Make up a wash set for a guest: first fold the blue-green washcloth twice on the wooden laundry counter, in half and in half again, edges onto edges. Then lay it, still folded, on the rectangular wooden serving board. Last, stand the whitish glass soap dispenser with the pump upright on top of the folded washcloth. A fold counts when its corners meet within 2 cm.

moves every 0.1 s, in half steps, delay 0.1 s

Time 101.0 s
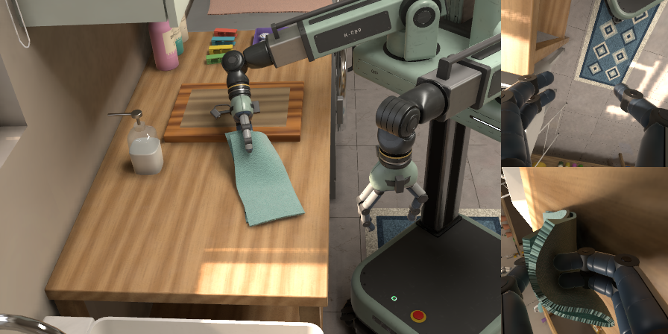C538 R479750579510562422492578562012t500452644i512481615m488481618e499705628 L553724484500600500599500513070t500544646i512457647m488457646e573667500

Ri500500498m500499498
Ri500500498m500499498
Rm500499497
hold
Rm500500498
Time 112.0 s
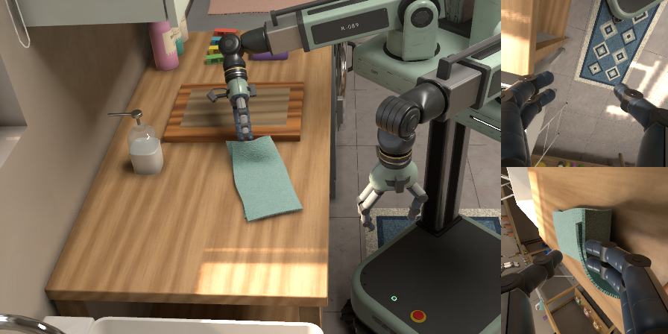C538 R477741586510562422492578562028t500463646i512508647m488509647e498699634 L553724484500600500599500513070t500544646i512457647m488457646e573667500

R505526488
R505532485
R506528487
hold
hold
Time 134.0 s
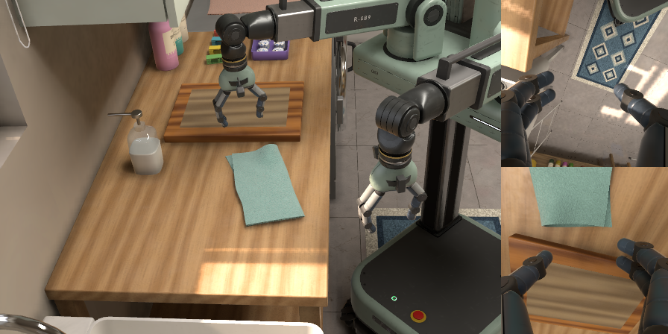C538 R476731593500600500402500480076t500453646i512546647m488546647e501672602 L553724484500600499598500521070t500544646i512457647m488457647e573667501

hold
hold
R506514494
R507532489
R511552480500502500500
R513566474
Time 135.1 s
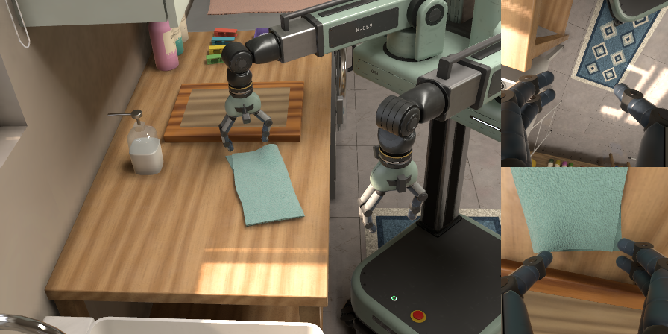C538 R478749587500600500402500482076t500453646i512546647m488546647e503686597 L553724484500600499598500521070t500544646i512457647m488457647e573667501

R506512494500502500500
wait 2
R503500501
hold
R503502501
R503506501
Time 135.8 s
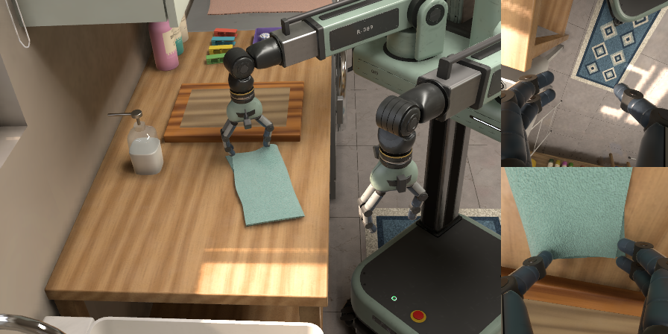C538 R478750586500600500402500482076t500453646i512546647m488546647e503687596 L553724484500600499598500521070t500544646i512457647m488457647e573667501

R501510502
R501512502
R503512501
R502512499
R503512498
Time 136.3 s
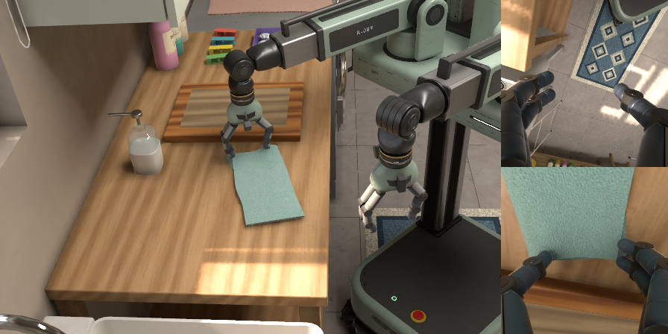C538 R478752587500600500402500482076t500453646i512546647m488546647e503689596 L553724484500600499598500521070t500544646i512457647m488457647e573667501

R502512499
R504512500
R503512501
R503512501
R502512499
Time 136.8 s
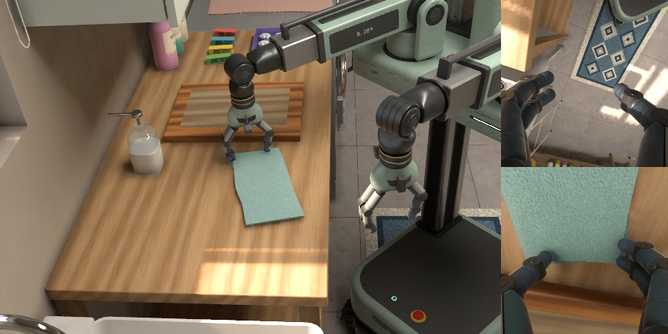C538 R478754587500600500402500482076t500453646i512546647m488546647e503691596 L553724484500600499598500521070t500544646i512457647m488457647e573667501

R502512499
R502512499
R502500499
hold
hold
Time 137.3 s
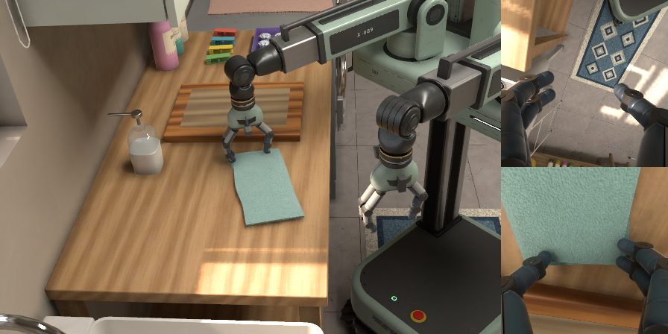C538 R478755587500600500402500482076t500453646i512546646m488546647e503691596 L553724484500600499598500521070t500544646i512457647m488457647e573667501

hold
Ri500501500
hold
hold
R503504501
R503506501
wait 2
Rt500503500i500497500m500497500
Rt500513500i500487500m500487500
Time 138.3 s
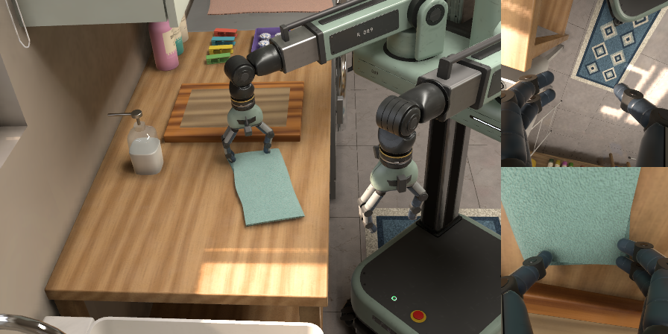C538 R478755587500600500402500482076t500453646i512546646m488546647e503692596 L553724484500600499598500521070t500544646i512457647m488457647e573667501

hold
hold
hold
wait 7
Rt500511500i500490500m500491500
hold
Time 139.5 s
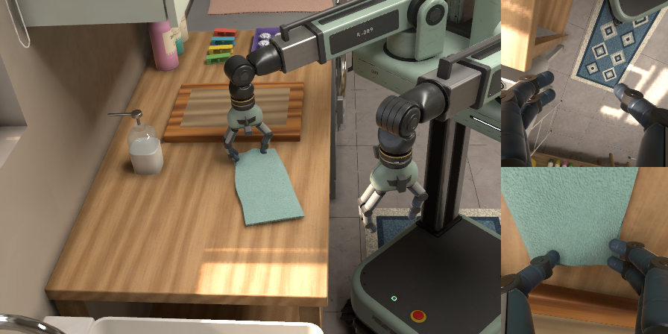C538 R478755587500600500402500482056t500462646i512536646m488535647e503692596 L553724484500600499598500521070t500544646i512457647m488457647e573667501

hold
hold
hold
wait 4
R503494498t500495499i500505500m500504499
R504482500501498502500i500506500m500505499
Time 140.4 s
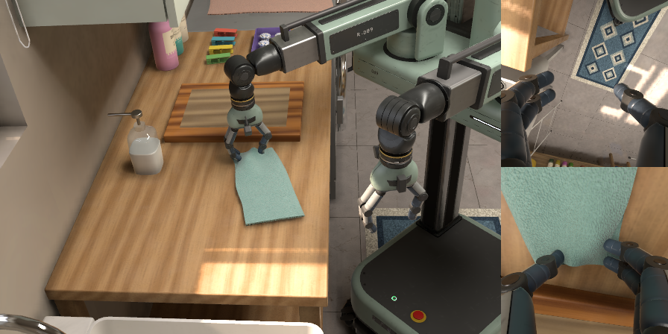C538 R478755587500600500402500482046t500468646i512531647m488531647e503691596 L553724484500600499598500521070t500544646i512457647m488457647e573667501

R504472500499492503500t500495499i500506500m500505499
R505468501496482505500i500503500m500502500
R505472501492472507500t500501500i500499500
R506480503489462509500m500499500
R506486503487458510500
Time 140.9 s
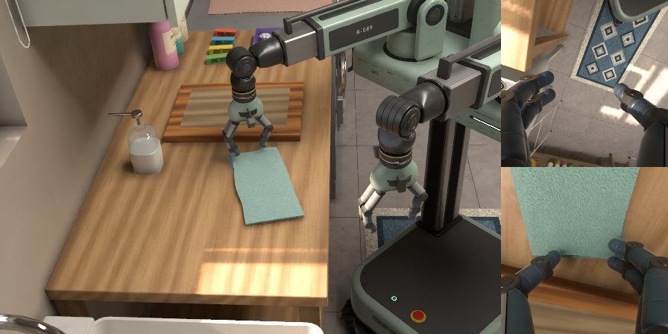C538 R479749587497600496405496469054t500464645i512535647m488535647e506687599 L553724484500600499598500521070t500544646i512457647m488457647e573667501

R506490503487454510500
R506494503486454508500
R506496503487454510500
R506498503487454510500
R506498503487454510500
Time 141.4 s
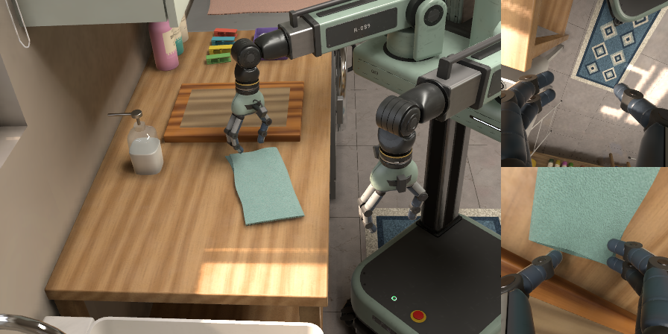C538 R479748587494599485421486440053t500465645i512534647m488535646e509686605 L553724484500600499598500521070t500544646i512457647m488457647e573667501

R506498506487454510500
R506498506487454510500
R506498503485454511500
R506500503484456509500
R506500503486456508500
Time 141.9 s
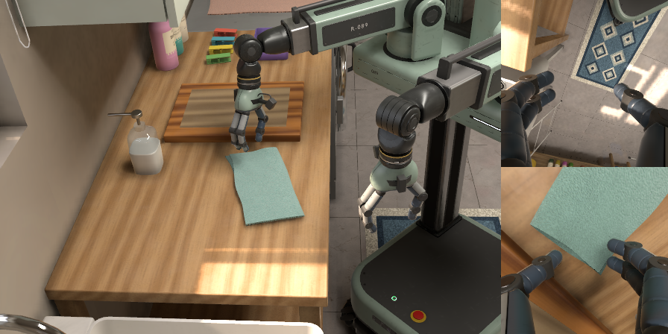C538 R480747588494596473446474420053t500465645i512534647m488535646e510687611 L553724484500600499598500521070t500544646i512457647m488457647e573667501

R505502504487454510500
R504502502487454510500
R504502502487454510500
R505504504487454510500
R506506503487454510500
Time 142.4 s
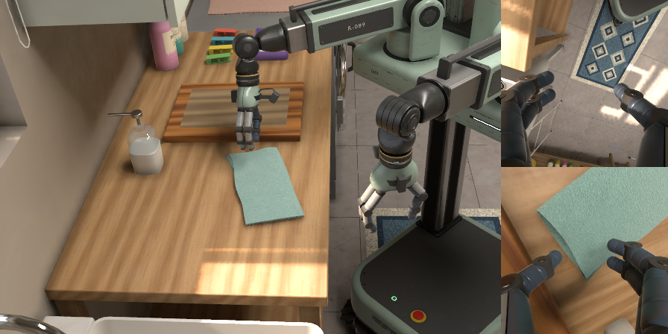C538 R481747588499593463477463410053t500465645i512534647m488535646e508689616 L553724484500600499598500521070t500544646i512457647m488457647e573667501

R505512504487454510500
R504516502487456510500
R503520501486460508500
R503524501488466507500
R503524501491474505500
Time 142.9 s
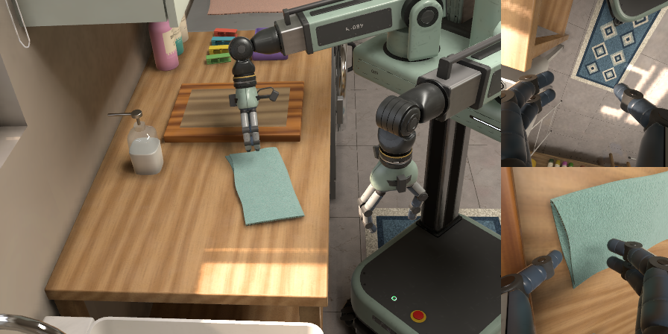C538 R481751589506589455508454411053t500465645i512534647m488535646e504693620 L553724484500600499598500521070t500544646i512457647m488457647e573667501

R502518499496480505500
hold
R502506499
hold
hold
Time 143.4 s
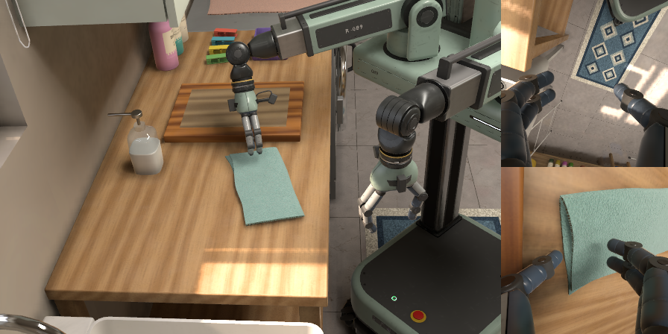C538 R481753589508588454516453413052t500465645i512534647m488535646e502695621 L553724484500600499598500521070t500544646i512457647m488457647e573667501

R503500501 L496502505500508500500
R503498501 L488504511500514500500t500494499i500504499m500504499
Rt500499501 L480504521501524502500t500498500i500502500m500502500
Rt500499500 L474506527499532503500t500491499i500507499m500507499
L468506532499540503500t500501500i500500499m500499500
R502500499 L464508537499544503500i500499500m500499500
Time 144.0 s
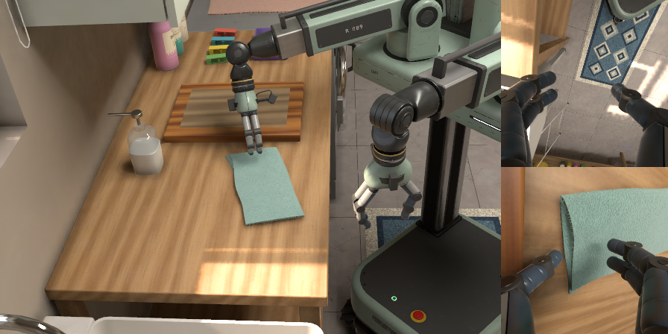C538 R481753589508588454516453413053t500465646i512534647m488535646e503695621 L549725487499600499600501506059t500538645i512461646m488462646e570668504

L462508538501546502500
L460508539501548502500t500502500
L459506537499548503500
L457506538499548503500
L460506539499548503500
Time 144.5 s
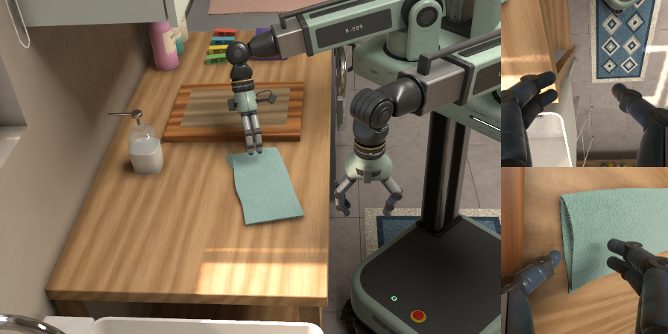C538 R481753589508588454516453413053t500464645i512534647m488535646e502695621 L540726495498600499596502473065t500542645i512459647m488460646e563669510

L460508539501548502500
L460508539501548502500
L460508539501548502500
L460508539499548503500
L460508539499548503500
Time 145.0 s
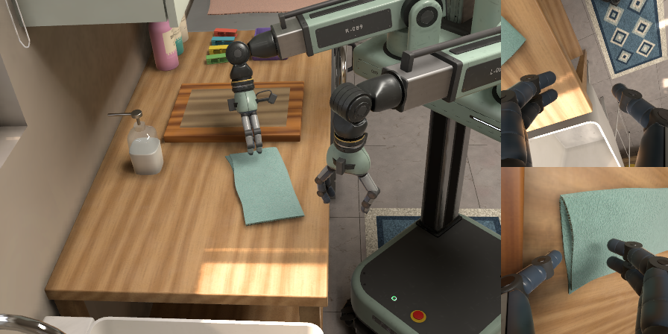C538 R481753589508588454516453413053t500464645i512534647m488535646e502695621 L531727504497600500581503441065t500542645i512459647m488460646e555670516

L460508539499548503500
L460508539501548502500
L460508539501548502500
L460508539501548502500
L461508541500548504500
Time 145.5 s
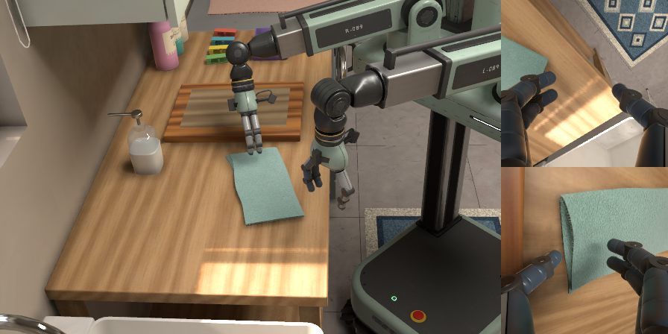C538 R481753589508588454516453413053t500464645i512534647m488535646e502695621 L522729512496600501555503417065t500542645i512459647m488460646e548671522

L463510540500548504500
L465510540499548503500
L465512540501546502500
L466512542501546502500
L465512540501548502500
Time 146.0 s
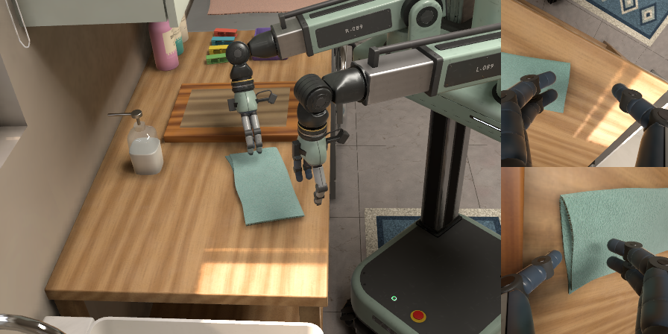C538 R481753589508588454516453413053t500464645i512534647m488535646e502695621 L514731521496600503523504403065t500542645i512459647m488460646e541672528

L466512542499548503500
L468512541499548503500
L469514543499548503500
L471514542501548502500
L471514542501548502500
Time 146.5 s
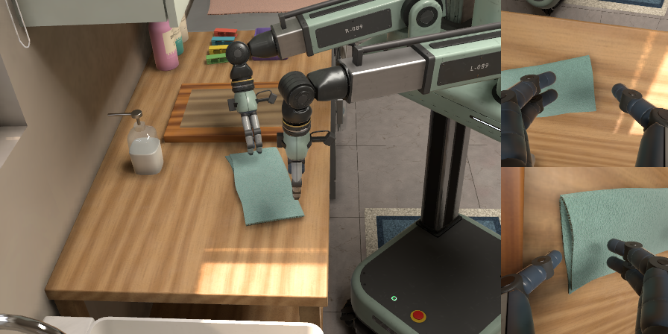C538 R481753589508588454516453413053t500464645i512534647m488535646e503695621 L505734530496600504485504401065t500542645i512459647m488460646e534675535

L471514542501548502500
L472516544499548503500
L472516544500548504500
L474516543500548504500
L475516544501548502500
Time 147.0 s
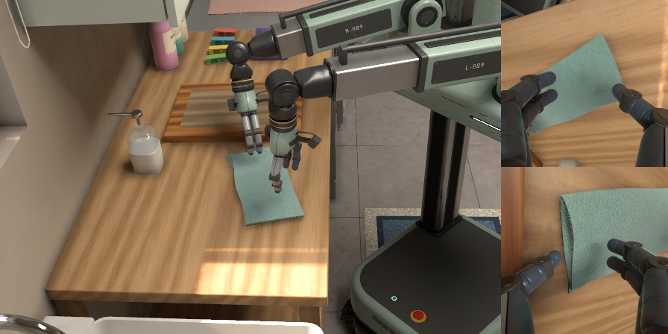C538 R481753589508588454516453413053t500464645i512534647m488535646e503695621 L500737539496600506455503411065t500542645i512459647m488460646e528677541

L475516544501546502500
L475518544501546502500
L475518544499548503500
L475518544499548503500
L475518544499548503500
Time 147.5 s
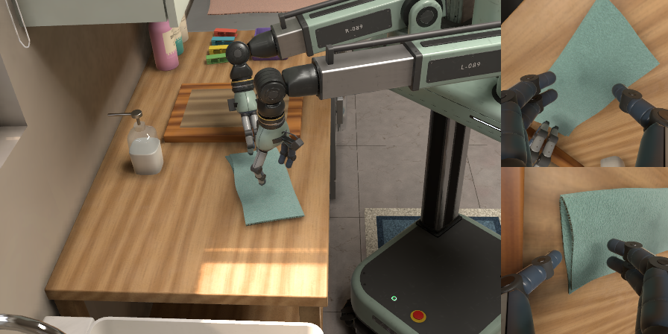C538 R481753589508588454516453413053t500464645i512534647m488535646e503695621 L494740548497600507427503432065t500542645i512459647m488460646e522680549

L475518544499548503500
L472524553501548502500
L473530561501546502500
L475540569501534502500
L481544568501522502500
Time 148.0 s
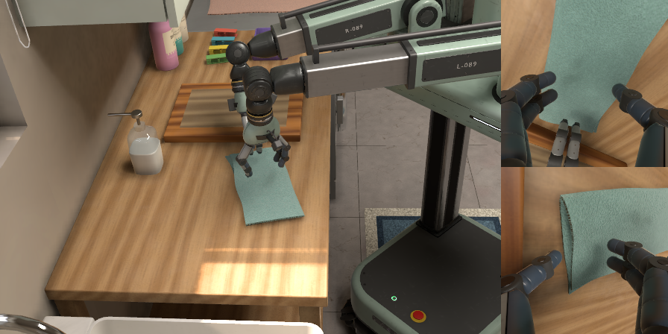C538 R481753589508588454516453413053t500464645i512534647m488535646e503695621 L487745559499600508408502460065t500542645i512459647m488460646e515684558

L488542560
L493532543
L497520527
L500510512
hold
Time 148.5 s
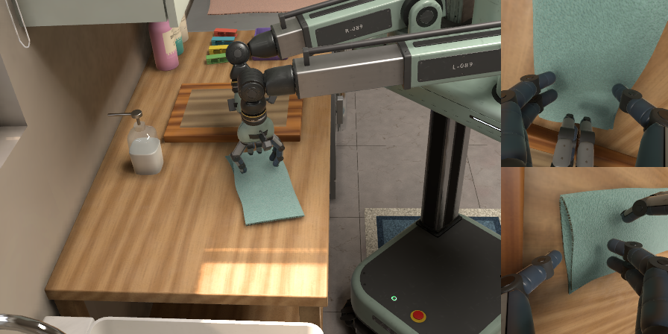C538 R481753589508588454516453413053t500464645i512534647m488535646e503695621 L485752569499600508406502467065t500542645i512459647m488460646e513690565

hold
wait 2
L503504501498500501500
L503508501
L503510501
L503512501
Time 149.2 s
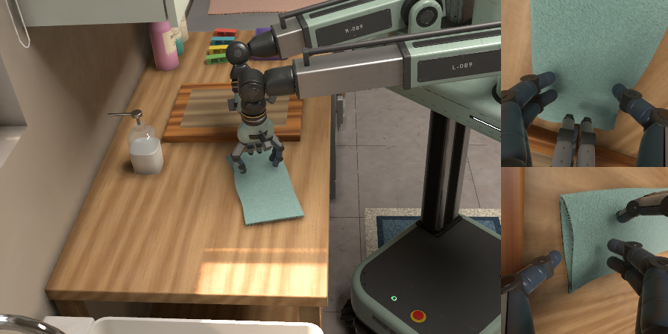C538 R481753589508588454516453413053t500464645i512534647m488535646e503695621 L485753570498600508406501467065t500542645i512459647m488460646e513690565

L503512501
L503512501
L502510499
L503510498
L503510498
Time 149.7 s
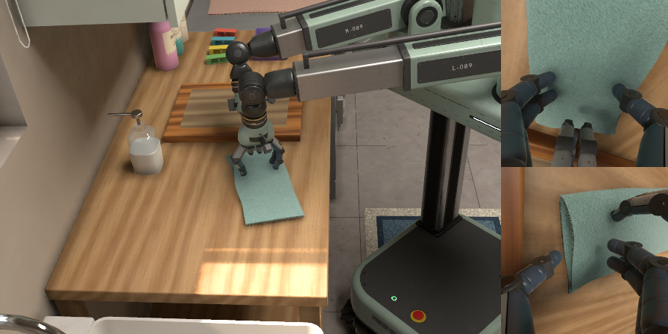C538 R481753589508588454516453413053t500464645i512534647m488535646e503695621 L485755570498600507406501467065t500542645i512459647m488460646e513692566

L502500499
Lm500499500
L502500499
Lt500501501
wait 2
Lt500499500i500502500m500501500
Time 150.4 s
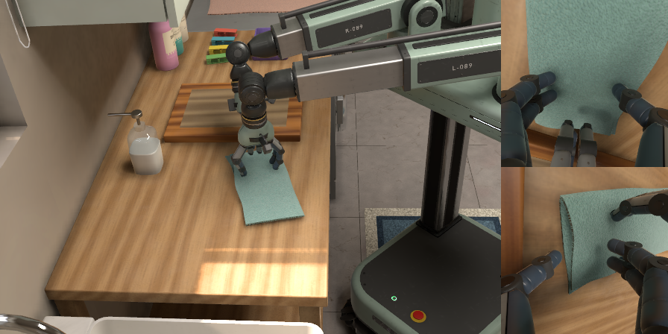C538 R481753589508588454516453413053t500464645i512534647m488535646e503695621 L485755570498600507406501467065t500542646i512459647m488459646e513692566

Lt500481499i500515500m500515500
hold
Li500515500m500514500
Lt500493500i500511500m500510500
hold
hold
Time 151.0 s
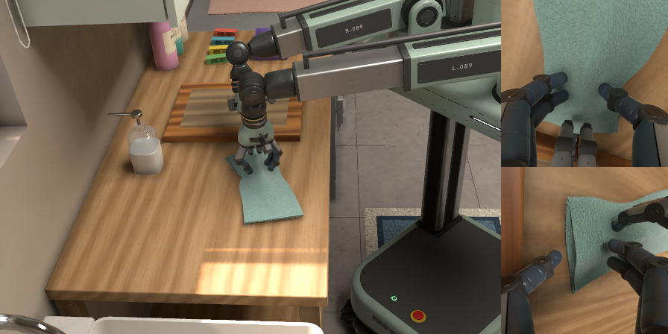C538 R481753589508588454516453413053t500464645i512534647m488535646e503695621 L485755570498600507406501467032t500524646i512475647m488476647e513692566

hold
hold
hold
R502498499 Lt500494500i500507500m500506500
R502496499497500499500
R502496499496500500500 Lt500494499i500507499
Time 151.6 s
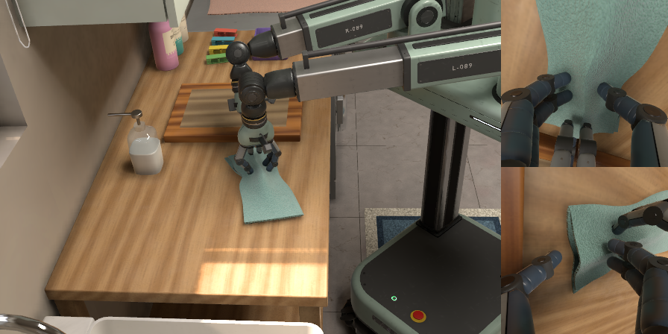C538 R481752589508588453516453413053t500464645i512534647m488535646e502695621 L485755570498600507406501467026t500522646i512478648m488480647e513692566

R502496499495500499500 Lt500493499i500508499m500506499
R502496499495500499500 Lt500493499i500508499m500506499
R502494499 Lt500496499m500506499
R502494499496500500500 Lt500500499i500504499m500506500
R502494499496500500500 L503502501i500502499
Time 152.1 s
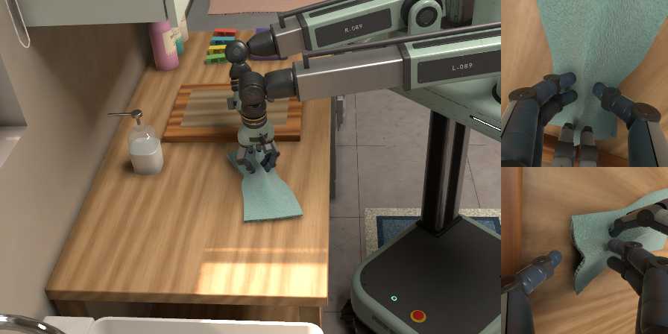C538 R481751589509586451516450415053t500464645i512534647m488535646e502695622 L485755570498600507406501467017t500518646i512483648m488485647e513692566

R502496499495500499500 L503498501503500501500m500507499
R502496499 L502494499505498501500t500499500m500507499
L502490499507496501500t500499500m500507499
L503486498507496501500m500508499
L503484498507496501500m500508499
